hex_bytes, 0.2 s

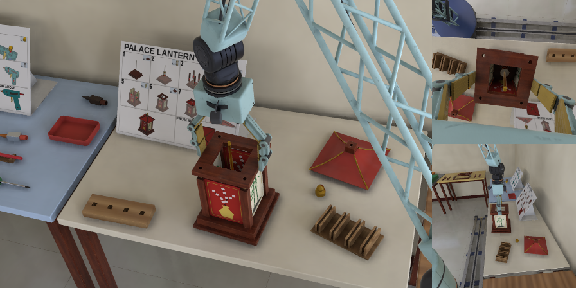R -70 1097 1074, 0 100 0, -92 0 40, 155. Base. Camera 1318, -7 70 72, 99 10 0

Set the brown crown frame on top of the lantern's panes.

8078128798008008002CE800800800
